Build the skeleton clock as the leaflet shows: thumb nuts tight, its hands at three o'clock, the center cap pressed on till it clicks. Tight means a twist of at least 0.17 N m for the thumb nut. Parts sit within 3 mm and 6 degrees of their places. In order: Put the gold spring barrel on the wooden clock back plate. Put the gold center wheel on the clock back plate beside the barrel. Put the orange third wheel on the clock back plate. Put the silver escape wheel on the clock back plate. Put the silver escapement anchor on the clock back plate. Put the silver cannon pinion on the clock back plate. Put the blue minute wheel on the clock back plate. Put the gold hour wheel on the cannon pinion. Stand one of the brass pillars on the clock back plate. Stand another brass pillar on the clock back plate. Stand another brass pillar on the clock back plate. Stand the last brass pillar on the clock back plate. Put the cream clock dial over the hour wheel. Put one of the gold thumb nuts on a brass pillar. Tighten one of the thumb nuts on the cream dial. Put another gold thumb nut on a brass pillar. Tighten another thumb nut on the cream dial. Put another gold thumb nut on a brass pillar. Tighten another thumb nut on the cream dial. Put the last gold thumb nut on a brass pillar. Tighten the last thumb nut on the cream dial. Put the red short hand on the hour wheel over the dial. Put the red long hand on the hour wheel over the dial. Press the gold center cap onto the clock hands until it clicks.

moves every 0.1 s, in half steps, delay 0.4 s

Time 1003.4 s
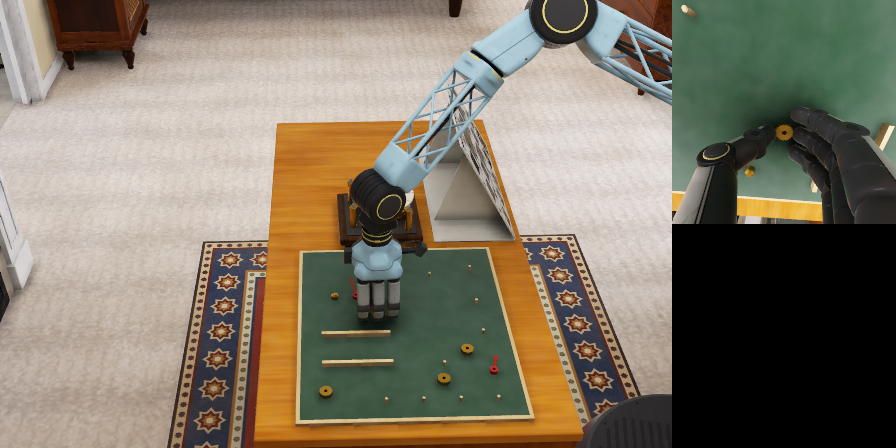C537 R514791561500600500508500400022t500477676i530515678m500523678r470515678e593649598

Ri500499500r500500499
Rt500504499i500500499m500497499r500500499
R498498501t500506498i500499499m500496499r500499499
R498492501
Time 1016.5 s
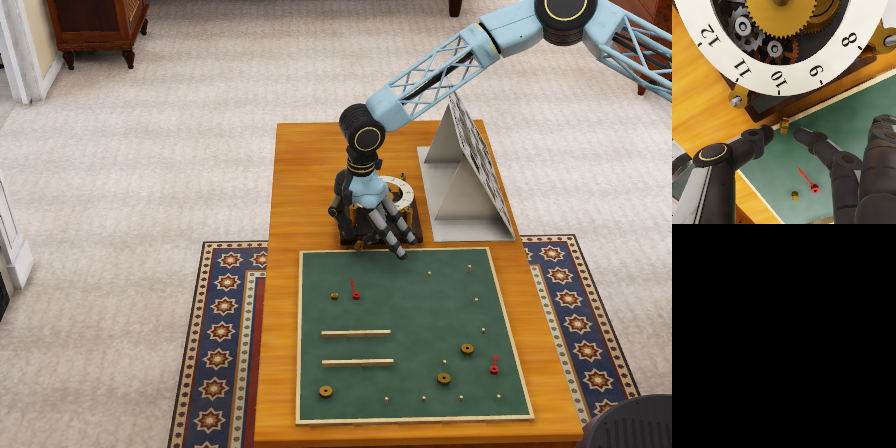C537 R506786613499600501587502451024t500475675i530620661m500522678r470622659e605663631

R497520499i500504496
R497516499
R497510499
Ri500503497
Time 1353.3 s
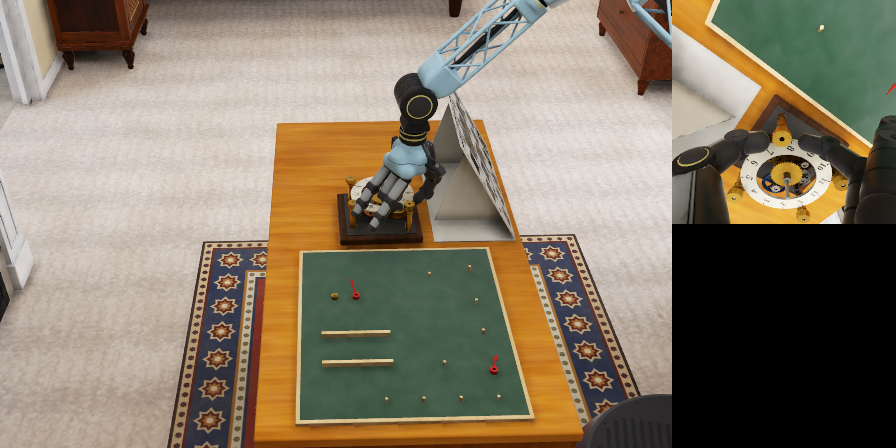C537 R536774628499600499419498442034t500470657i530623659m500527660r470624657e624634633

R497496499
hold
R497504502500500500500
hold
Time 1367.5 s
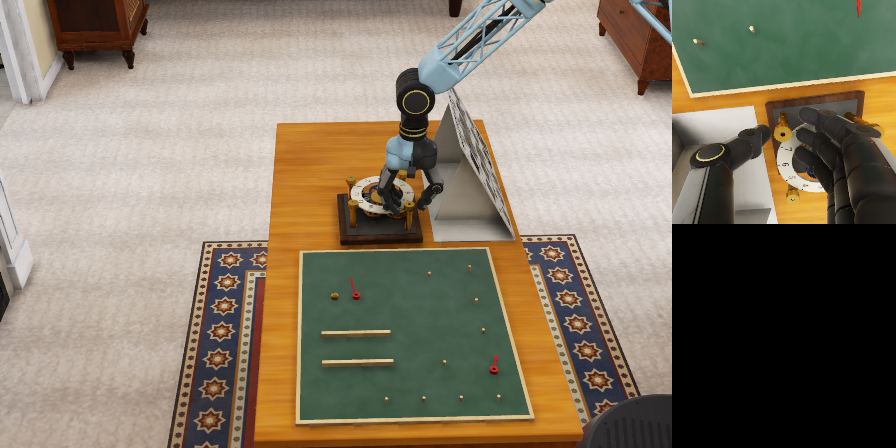C537 R536772628500600500401500486033t500471676i530527678m500527678r470527678e620628624

R496504500500442500500
hold
hold
Rt500503499i500498500m500499500r500498500
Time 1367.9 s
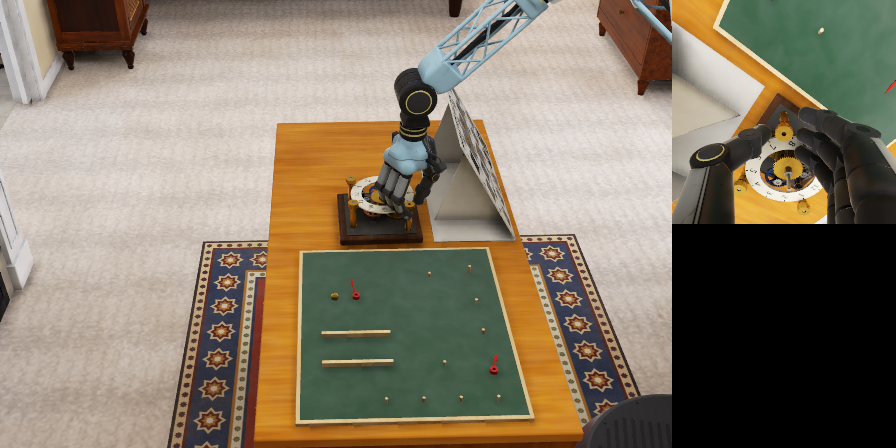C537 R536773628500600500434500425033t500471676i530527678m500527678r470527678e624633632

Rt500506499i500495500m500496500r500495500
R498504501t500506500
Ri500495500m500496500r500495500
Rt500503500i500496500m500496500r500496500
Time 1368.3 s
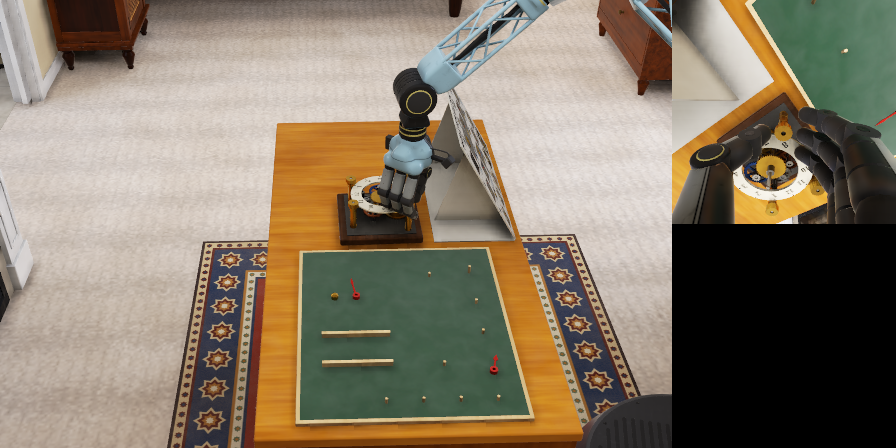C537 R536773628500600500441500419033t500471676i530527678m500527678r470527678e624633633

Rt500501499i500500499m500501500r500499500
Rt500504498i500500499m500500499r500499499
Rt500507497i500499499m500498499r500498499
R497504499500508500500i500498500m500497499
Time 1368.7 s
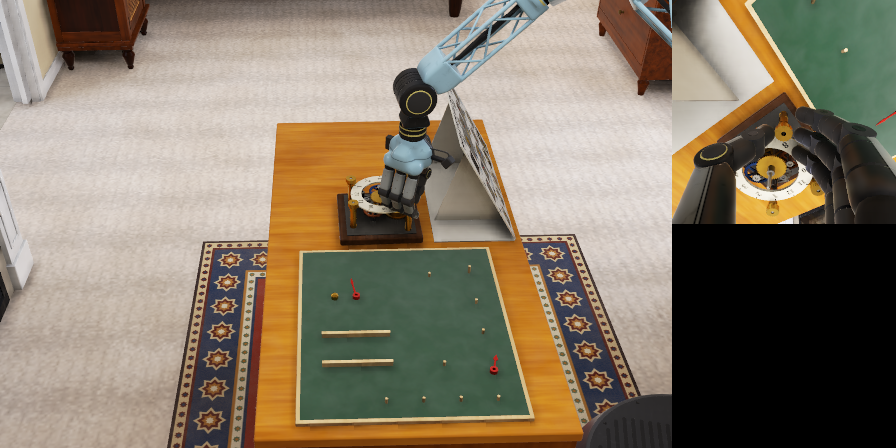C537 R536773628500600500441500419023t500476676i530522678m500523678r470521678e624633633

R497504499500542500500t500507498i500497500
R497502499500578500500m500497500r500498500e499470471
R496502498500600500500m500496500
R496502498500606500500m500496499
R496502498500606500500t500507498i500499500m500495499
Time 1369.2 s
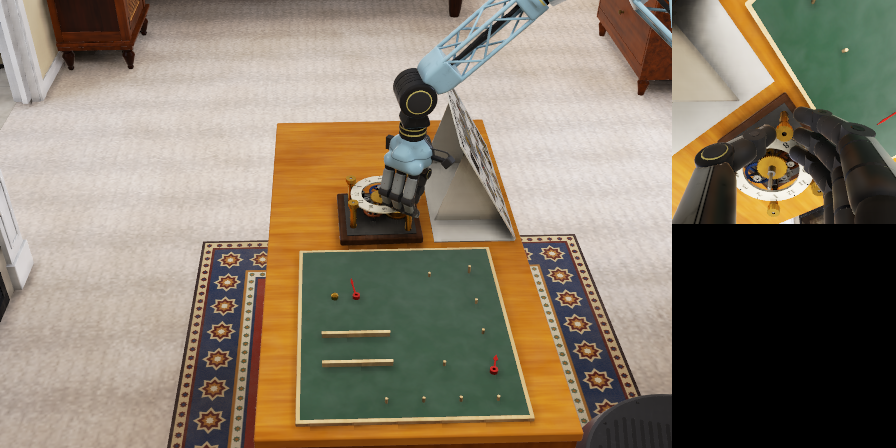C537 R536773628500600500433500426021t500478675i530519677m500522677r470519677e624633632

R496502498500606500500r500499500
R495502499500606500500i500499500e489470455
R495502499500608500500
R493502500500610500500
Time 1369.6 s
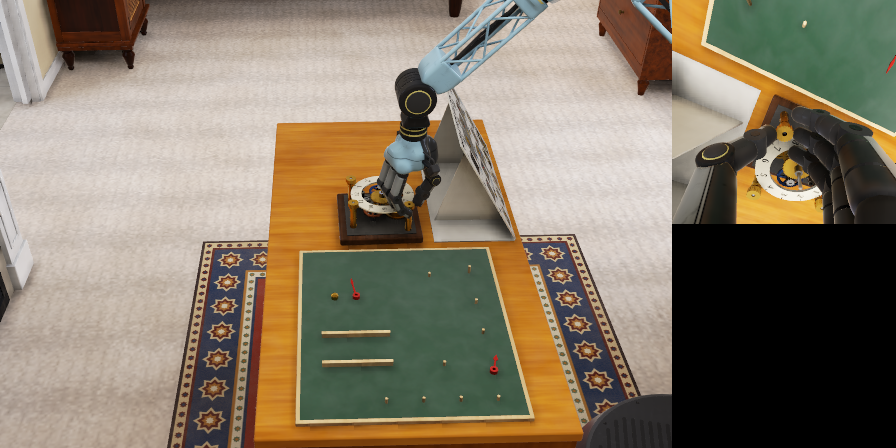C537 R537773628500600500401500487020t500478675i530518677m500522678r470517677e620628624

R495502499500610500500
R493502500500612500500
R493502500500612500500
R493502500502612499500e490482448
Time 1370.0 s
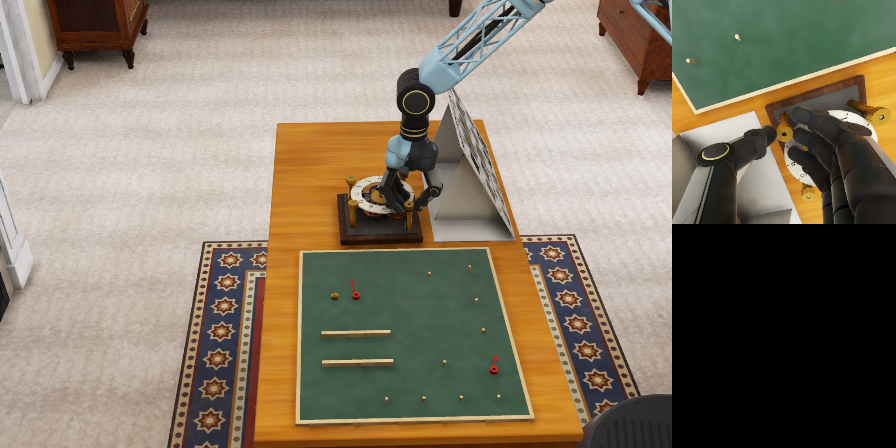C537 R537773627500600499418500558020t500478675i530517677m500522678r470517677e616625615

R494502501502612499500t500507498e491484450
R495502503500612500500
R495502503500612500500t500506499
R495504503502612499500
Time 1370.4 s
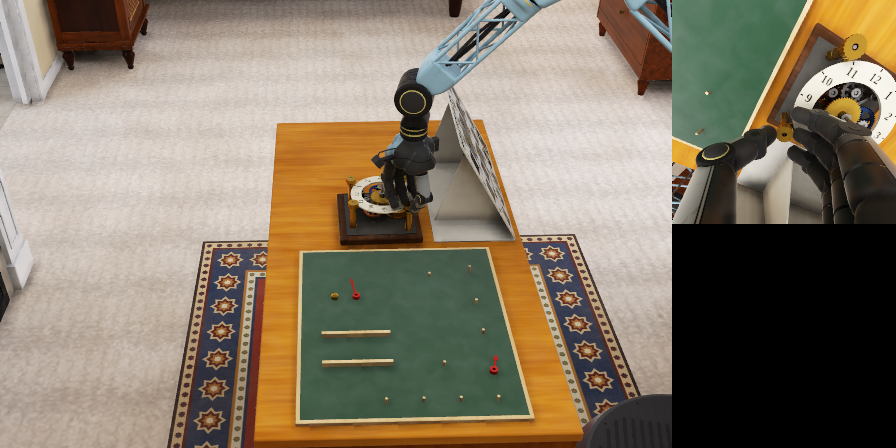C537 R537773627500600499472501596020t500478675i530517677m500522678r470516677e612623604

R495504503502614499500t500505498
R497504502502614499500t500504498i500501500r500501500
R498502504502612499500t500502499m500496499
R498502504502612499500i500502501e491494450
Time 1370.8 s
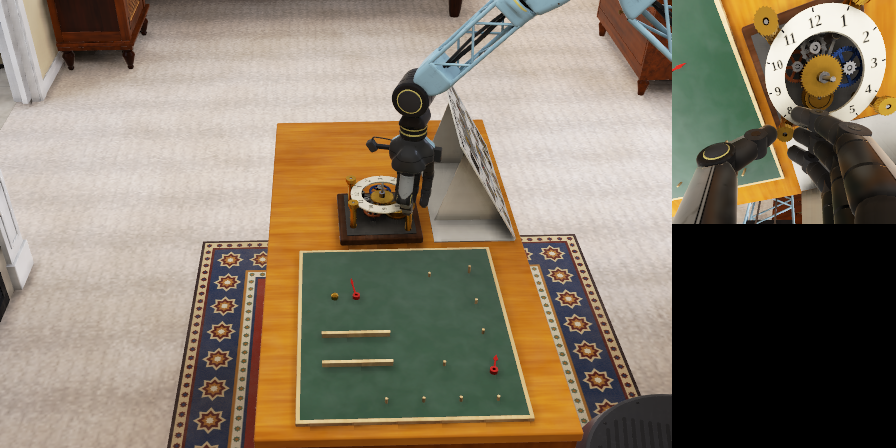C537 R536773627500600499547501588020t500479676i530517677m500522678r470516677e608623594

R498504501502612499500i500501500
R498504501500610500500t500504499m500495498
R498504501500608500500i500499500
R498504501502584499500t500505498
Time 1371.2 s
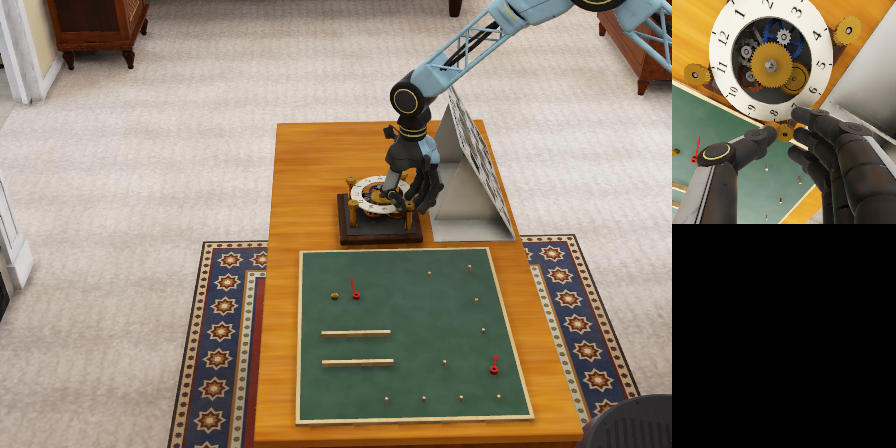C537 R536773627500600500598500520021t500478675i530518677m500523678r470517677e604624584

R498504501502544499500r500499500
hold
hold
Rt500504499
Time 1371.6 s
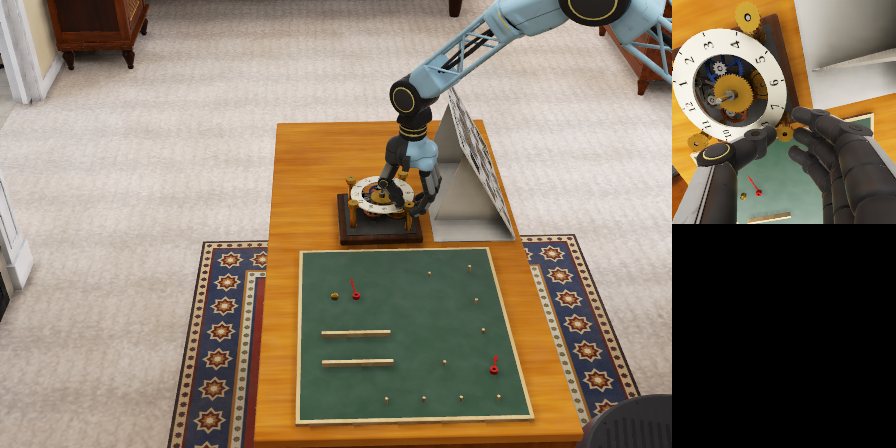C537 R535773627500600500587500450021t500478676i530518677m500522678r470517677e600627574

Rt500503499m500496499
Rt500501500m500499500
Rt500499500m500501500r500501500
Ri500501500
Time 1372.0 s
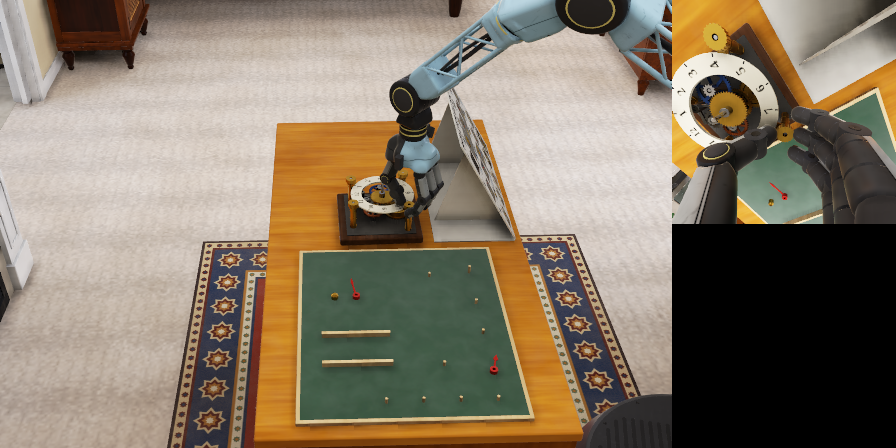C537 R535773627500600500584500446021t500478675i530518677m500522678r470517677e600627573

Rt500499500i500502500m500501500r500502500
Rt500499500m500501500r500502500
Rt500497500i500504500m500503500r500504500
Rt500494500i500507501m500505500r500507501
Rm500503500r500507501
Rm500501500
Ri500502500r500503500
Ri500502500
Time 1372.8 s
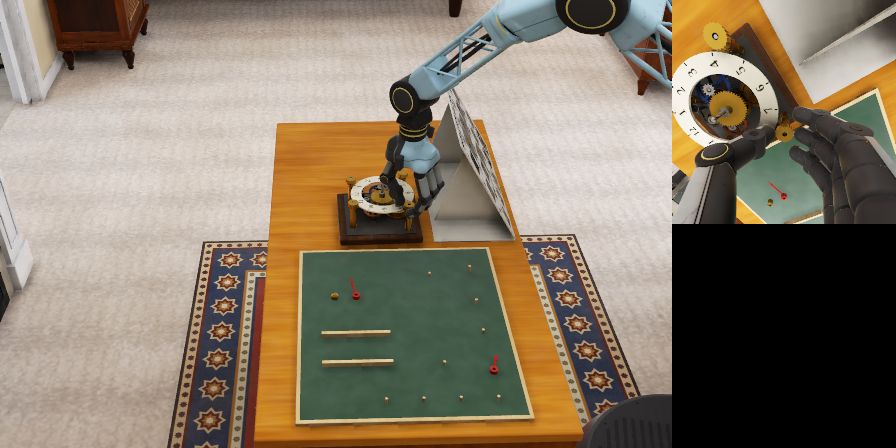C537 R536773627500600500584500446028t500474676i530522678m500526678r470521677e600627573

R498504501500494500500
R498504501500460500500r500501500
R498504501499422498500
R497502502499396498500
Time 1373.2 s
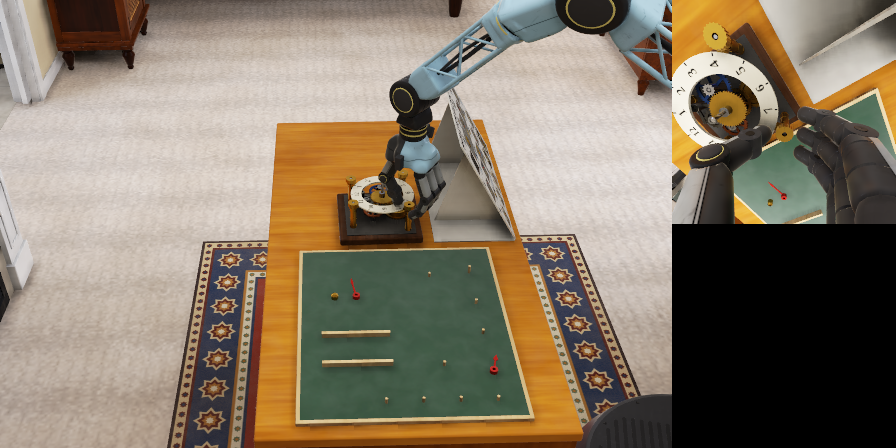C537 R536773627500600500584500446033t500471676i530527678m500527678r470526678e600627573

R497502502498390501500e533472555
R498504501498388501500e535472558
R498504501498390501500e534476557
R496504500500390500500e533478550
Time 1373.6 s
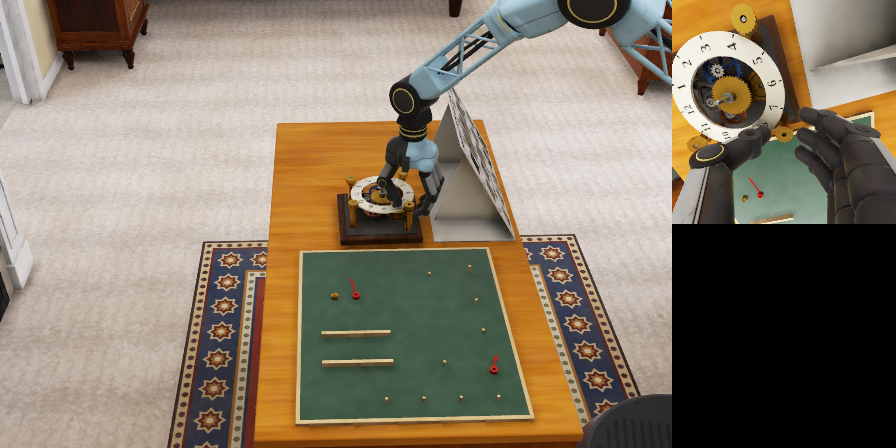C537 R536773627501600500599499488033t500471676i530527678m500527678r470527678e602626579

R497502499500390500500
R498502501498388501500
R498504501498388501500
R498504501498388501500
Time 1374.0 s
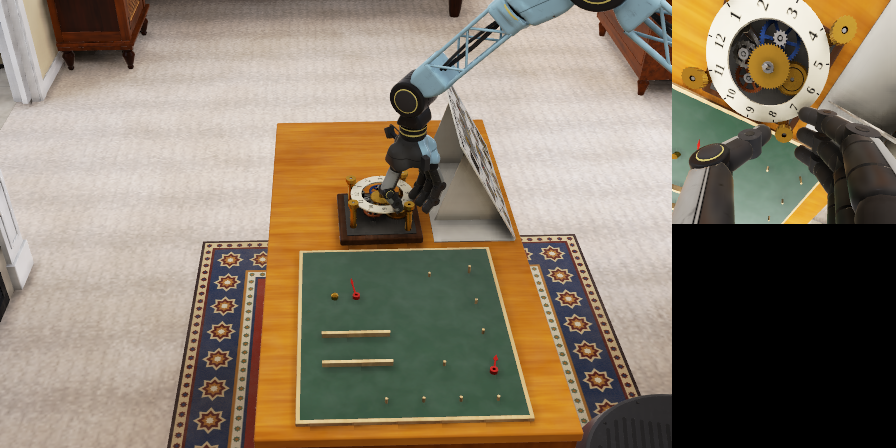C537 R536773627500600500579500561033t500471676i530527678m500527678r470527678e606624590

R497504499500390500500
R498504501500390500500
R498504501499390498500e533494555
R498504501497388499500
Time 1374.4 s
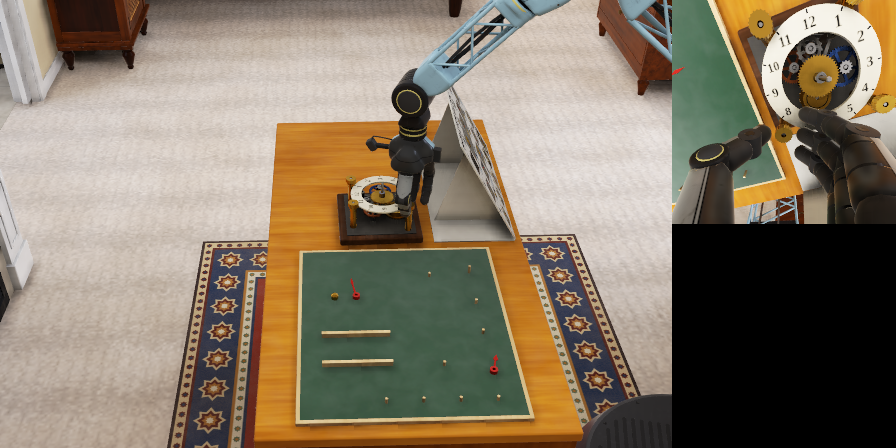C537 R536773627500600500504500600033t500471676i530527678m500527678r470527678e610623600

R497502502498390501500
R497504499498392501500
R497504499500392500500
R498504501500394500500
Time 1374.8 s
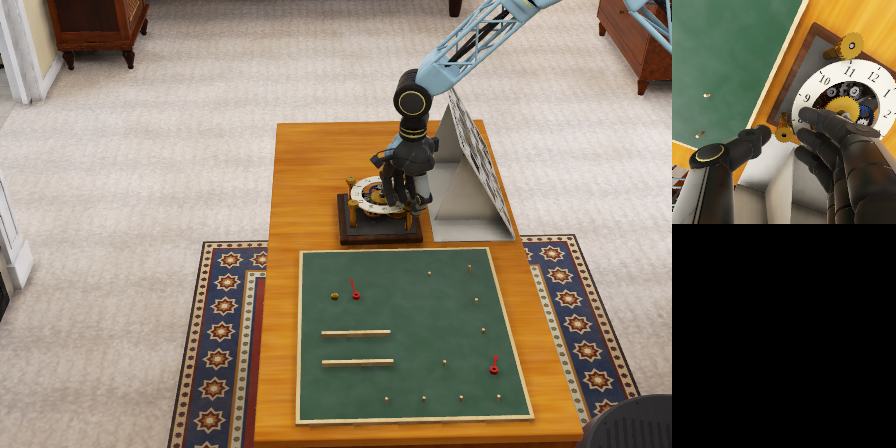C537 R536773627500600500433500574033t500471676i530527678m500527678r470527678e614624610

R497504502500394500500e534506549
R497502499499394498500
R498504501499394498500
R498504501500396500500
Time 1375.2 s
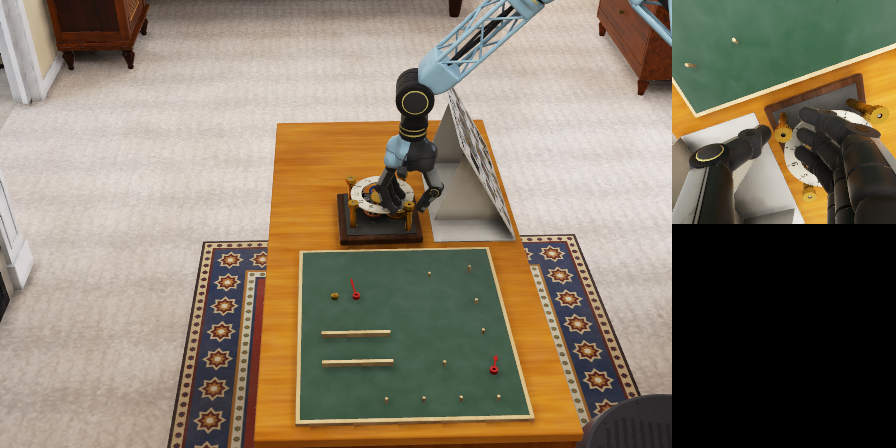C537 R536773628500600500402500517033t500471676i530527678m500527678r470527678e618627620

R498504501498398501500
R498504501498416501500
R497504502500454500500e521502523
hold
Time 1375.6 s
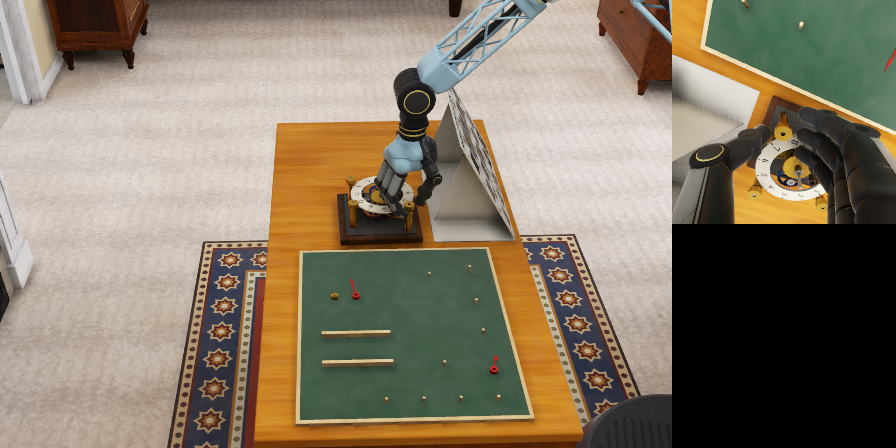C537 R536772628500600500421500439033t500471676i530527678m500527678r470527678e622631629

hold
Rt500503500i500497500m500497500r500497500
Rt500505500i500495500m500495500r500495500
Ri500495500m500495500
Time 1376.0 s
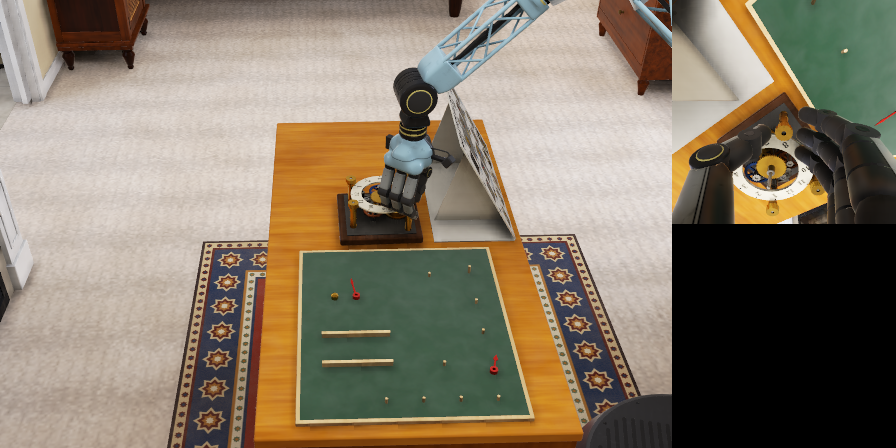C537 R536772628500600500442500419033t500471676i530527678m500527678r470527678e625634634

Rt500505500i500495500m500495500r500495500
Rt500501500i500499500m500499500r500499500
Rt500504498i500498499m500498499r500498499
Rt500507498i500497499m500496499r500497499
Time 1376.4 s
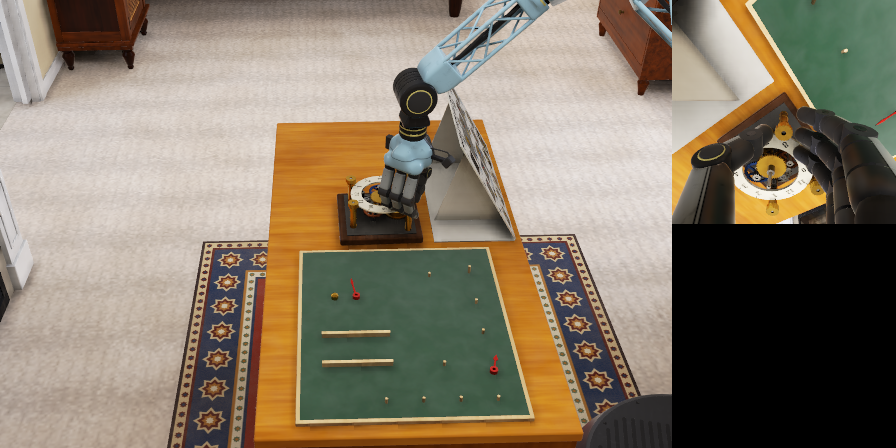C537 R536772628500600500441500419024t500475676i530523678m500523678r470523678e625634634

Rt500504499i500498499m500498499r500499500
R497504499500518500500m500497499
R497504499499554498500t500503499i500499500r500499500
R497504499499586498500t500504499
R497504499500602500500t500505498i500499500m500496499
R497504499500606500500t500506498i500498500r500499500
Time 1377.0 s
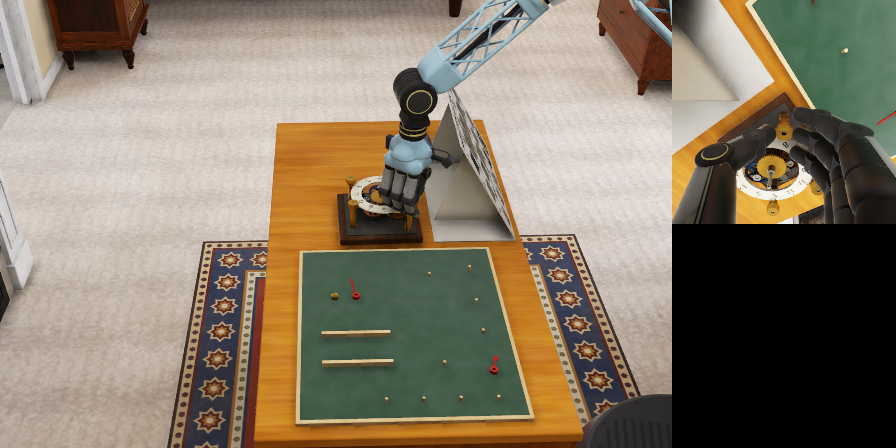C537 R536772628500600500441500419021t500477675i530519677m500522678r470520677e625633634

R496504498500606500500t500507498m500495499r500498500e491466454
R495504499500606500500t500507498e491470454
R495504499500606500500e490470452
R495504499502608499500e488472449
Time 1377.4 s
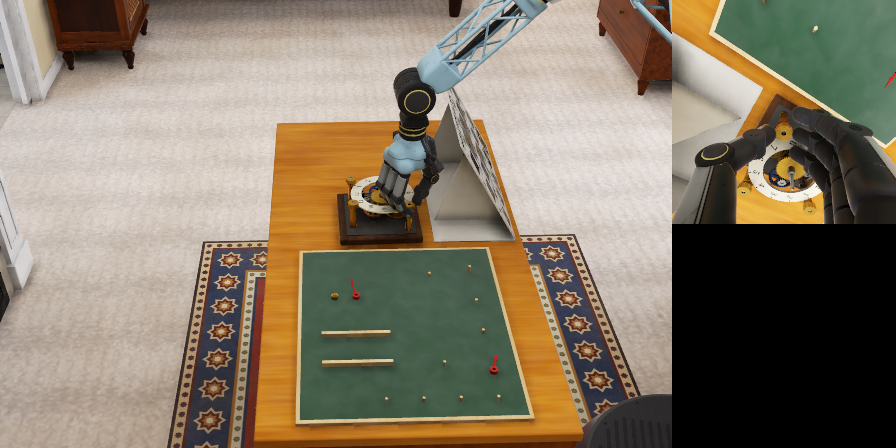C537 R536773628500600499406500466021t500477675i530518677m500521678r470519677e621629625

R495504499502608499500
R495504499500610500500
R496504500500612500500
R496504500500612500500t500506498
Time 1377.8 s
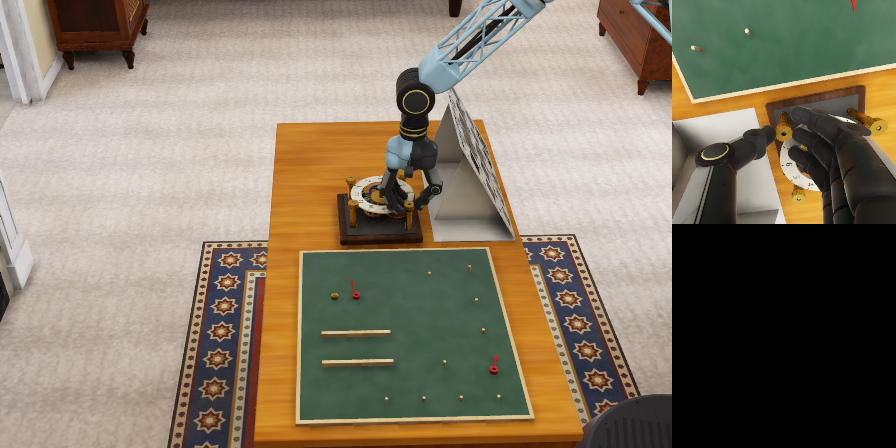C537 R537773628500600499411500546020t500477675i530517677m500521678r470517677e617626617

R494504501502612499500
R496502500502612499500r500501500
R497502502502612499500i500499500r500500499e490484448
R497504502502612499500e492486451
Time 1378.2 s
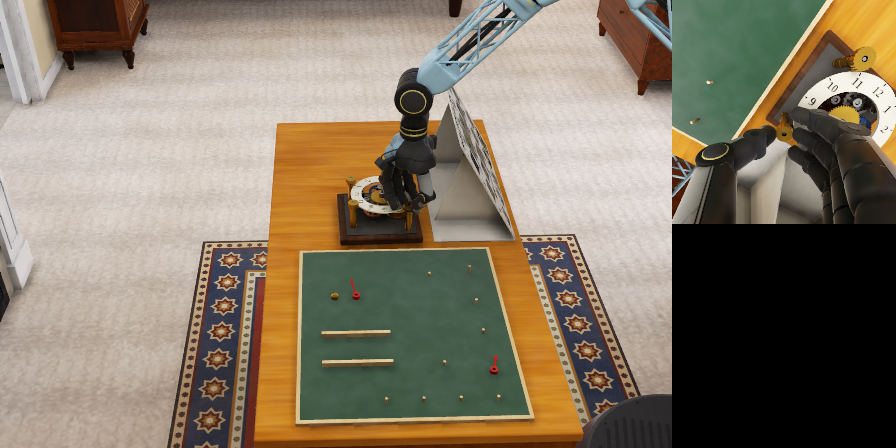C537 R537773627500600499460501592020t500478675i530517677m500521678r470517677e613624606

R497504502502612499500t500505499m500493498
R497504502502612499500
R497504502500612500500
R497504502500612500500r500500501
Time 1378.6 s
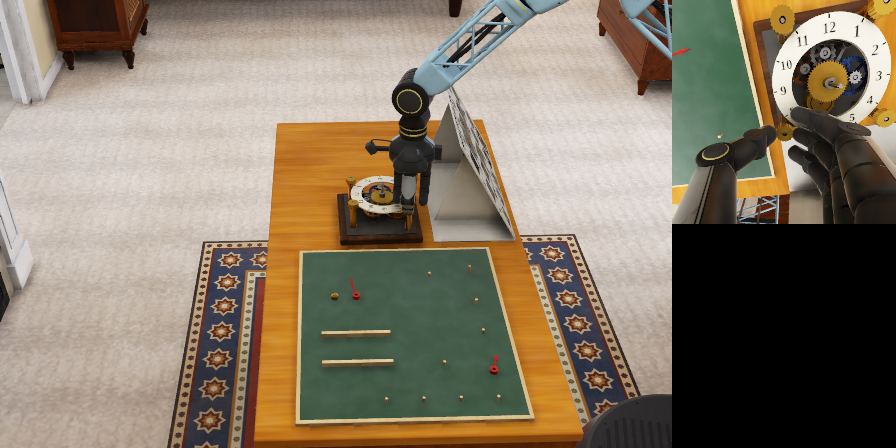C537 R536772627500600500544500590020t500478675i530516677m500522678r470517677e609623596

R497504502502612499500
R498504501502610499500t500504499i500501500m500494499e489496446
R498504501502608499500t500503499e491498450
R498504501502604499500t500502499i500502500m500495498r500501500e490500452
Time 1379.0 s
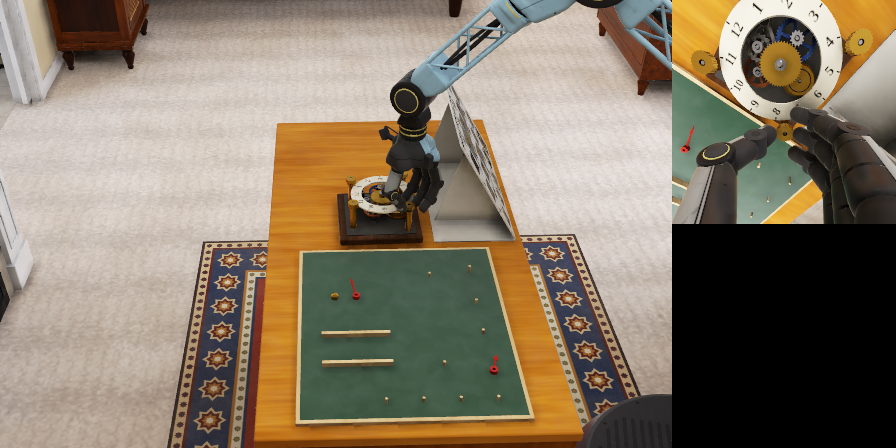C537 R536772627500600499591500541020t500478675i530516677m500522678r470517676e605624586

R498504501501574497500t500501499m500496498e494498464
Rt500501500e502492480
R498504504500506500500t500503499m500495498
R497504502t500506499i500498500m500494499r500499500
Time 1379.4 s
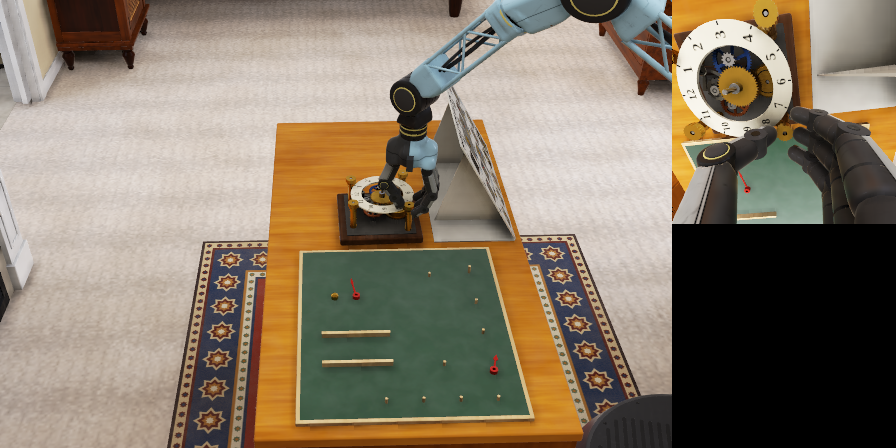C537 R536772627500600500591500459021t500478676i530517677m500522679r470517677e601626576

Rt500506498m500493498
Rt500503499i500499500m500496499
Rt500499500i500501500m500499500r500501500
Ri500502500m500500499
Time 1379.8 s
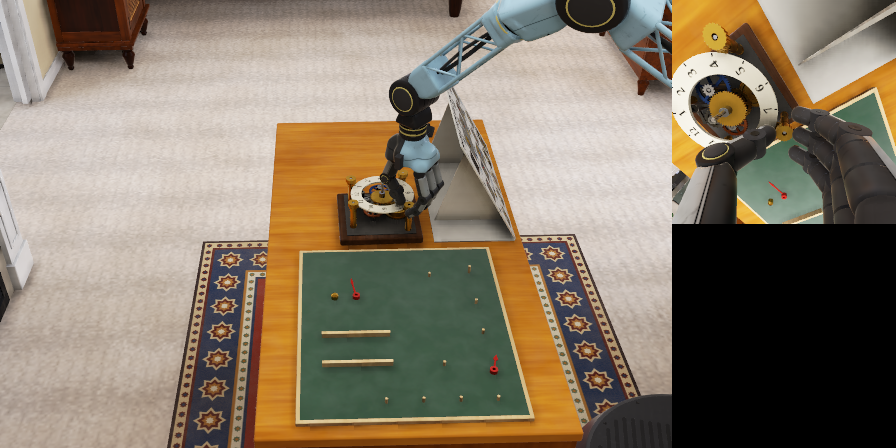C537 R535772627500600500584500446021t500478675i530518677m500522678r470518677e600627574

Rt500498500i500503500m500501500r500502500
Rt500498500r500502500
Rt500498500i500502500m500501500r500502500
Rt500495500i500505500m500504500r500505500
Ri500506500r500506500
Rt500496500i500506500r500506500
Ri500504501r500504501
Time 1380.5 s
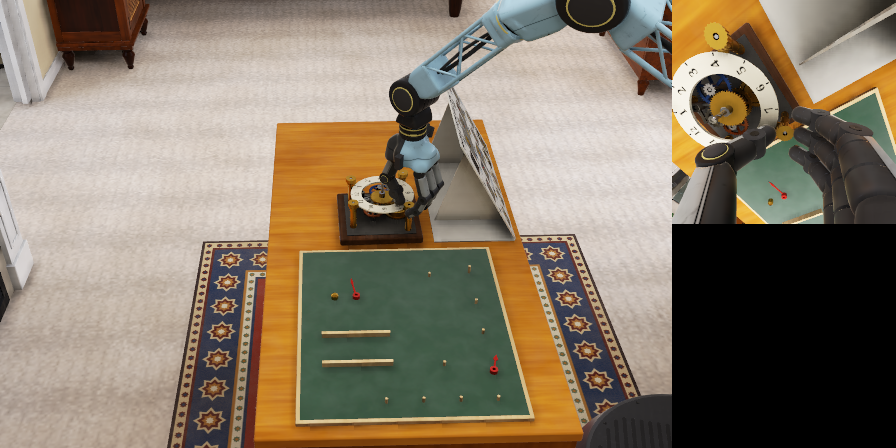C537 R535772627500600500584500446024t500476676i530519677m500524679r470520677e600627574

hold
R498504501e507490491
R498506501500490500500e502492485
R497506499500462500500e507488496
